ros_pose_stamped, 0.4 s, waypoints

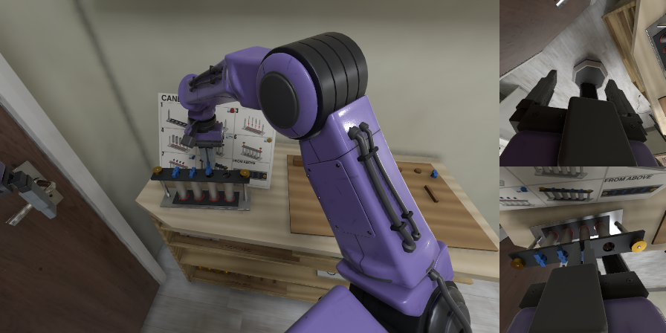R 572 -207 1003, -4 3 -100, -60 -80 0, 9. L 511 186 1106, 0 0 -100, 0 -100 0, 94. Base. Head -34 43. Camera 119 -46 1426, 60 -41 -69, -56 -83 0
right_pose: {position: {x: 0.5720, y: -0.2067, z: 1.0035}, orientation: {x: -0.948, y: 0.316, z: 0.024, w: 0.007}}
right_gripper: {position: 0.0088}
left_pose: {position: {x: 0.5114, y: 0.1858, z: 1.1058}, orientation: {x: -1.000, y: 0.000, z: 0.000, w: 0.000}}
left_gripper: {position: 0.0940}
base: {forward: 0.0000, left: 0.0000, turn_left: 0.000}
head: {pan: -0.595, tilt: 0.757}

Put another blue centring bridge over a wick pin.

right_pose: {position: {x: 0.5701, y: -0.2059, z: 0.9899}, orientation: {x: -0.948, y: 0.316, z: 0.023, w: 0.007}}
right_gripper: {position: 0.0000}
left_pose: {position: {x: 0.5114, y: 0.1856, z: 1.1058}, orientation: {x: -1.000, y: 0.000, z: 0.000, w: 0.000}}
